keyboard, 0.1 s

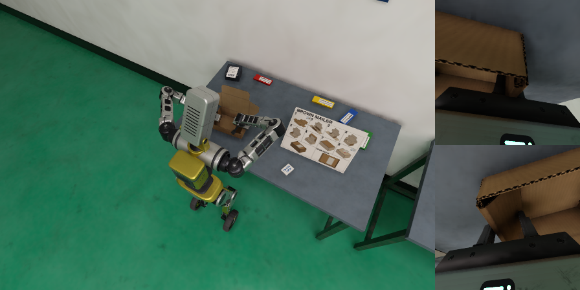R 46 1409 923, 8 94 33, -89 -9 45, 46. L -140 1436 1018, 18 92 36, -89 0 45, 9. Base. Camera 1459, -8 87 49, 100 9 0

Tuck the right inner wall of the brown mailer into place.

R> d2 f5 w1 i1 l1 x1 L> x1
